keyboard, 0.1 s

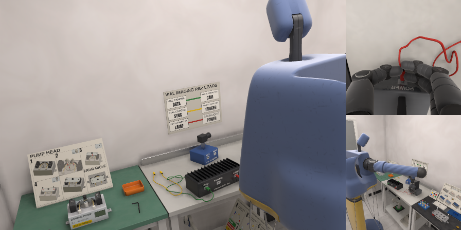R 496 818 1653, -2 100 5, -93 0 -37, 0, tips 0 -14 159, 15 4 160, -15 12 160. Base. Camera 860, -3 29 96, 99 11 0

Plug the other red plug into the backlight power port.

> a1 r1 w3
